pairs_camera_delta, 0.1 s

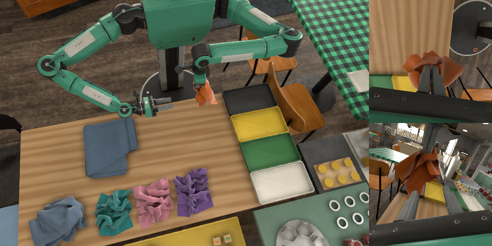R -70 -95 1183, 97 -19 15, 23 57 -79, 47. L 59 -177 1156, -3 41 91, -6 -91 41, 3. Base. Camera 1293, 3 -41 -91

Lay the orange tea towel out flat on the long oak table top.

R: position x=+19 y=-1 z=-1 rotation rx=-7.9 ry=+1.7 rz=-0.9 grip=+2 | L: position x=+0 y=+0 z=+0 rotation rx=+0.0 ry=+0.0 rz=-0.1 grip=+1 | base forward=+0 left=+0 turn_left=+0.0
